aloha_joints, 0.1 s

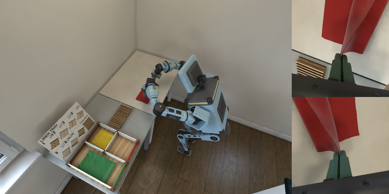R joints 129 21 -81 75 76 -98 -39, 651 -137 913, 24 -11 -96, 97 3 24, 2. L joints 134 23 -88 78 -99 96 -33, 642 144 913, 23 13 -96, -97 -3 -24, 2. Torso joints 285. Base. Camera 183 1139 2191, 26 -59 -77, -89 -45 4
[2.330, 0.396, -1.528, 1.363, -1.723, 1.674, -0.575, 0.02, 2.259, 0.363, -1.414, 1.315, 1.331, -1.718, -0.672, 0.02, 0.285, 0.000, 0.000, 0.000]

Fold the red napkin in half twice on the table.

[2.304, 0.348, -1.535, 1.239, -1.709, 1.666, -0.649, 0.00, 2.239, 0.314, -1.419, 1.183, 1.338, -1.706, -0.751, 0.00, 0.285, 0.000, 0.000, 0.000]
